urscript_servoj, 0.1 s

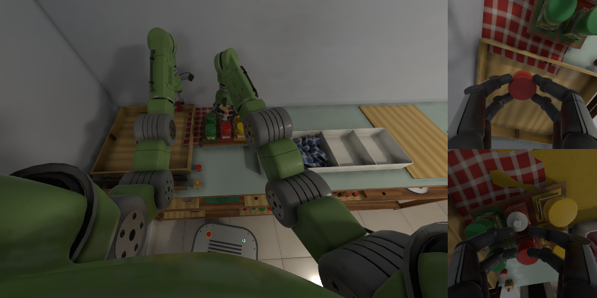R joints -27 60 32 7 137 125 -105, 628 82 119, -4 0 -100, -3 -100 0, 20, tips 18 -19 131, 18 18 130, -18 15 129, -18 -15 129. L joints 11 40 49 28 102 165 119, 631 313 165, -3 4 -100, -89 -45 1, 32, tips 19 23 146, 18 -25 146, -18 -23 146, -18 23 146. Torso joints 660. Base. Head 9 57. Camera 104 14 653, 53 8 -84, 15 -99 0
servoj([-0.4645, 1.0432, 0.5624, 0.1137, 2.3968, 2.1748, -1.8346]) # right
rq_move(214) # right
set_thumb([0.018, -0.019, 0.131]) # right
set_index([0.018, 0.018, 0.130]) # right
set_middle([-0.018, 0.015, 0.129]) # right
set_ring([-0.018, -0.015, 0.129]) # right
servoj([0.1857, 0.6980, 0.8609, 0.4856, 1.7746, 2.8851, 2.0786]) # left
rq_move(191) # left
set_thumb([0.019, 0.023, 0.146]) # left
set_index([0.018, -0.025, 0.146]) # left
set_middle([-0.018, -0.023, 0.146]) # left
set_ring([-0.018, 0.023, 0.146]) # left
set_torso([0.660])
set_base([0.000, 0.000, 0.0000])
set_head([0.1513, 1.0010])

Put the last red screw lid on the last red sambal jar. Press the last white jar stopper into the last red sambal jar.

servoj([-0.4152, 0.8520, 0.8586, 0.0535, 2.3458, 2.2555, -1.9335]) # right
set_thumb([0.018, -0.018, 0.130]) # right
set_middle([-0.018, 0.018, 0.130]) # right
set_ring([-0.018, -0.018, 0.130]) # right
servoj([0.1069, 0.6772, 0.8917, 0.4732, 1.7721, 2.8892, 2.1535]) # left
rq_move(221) # left
set_thumb([0.018, 0.015, 0.144]) # left
set_index([0.019, -0.011, 0.143]) # left
set_middle([-0.017, -0.013, 0.144]) # left
set_ring([-0.017, 0.012, 0.143]) # left
set_head([0.1536, 1.0002])
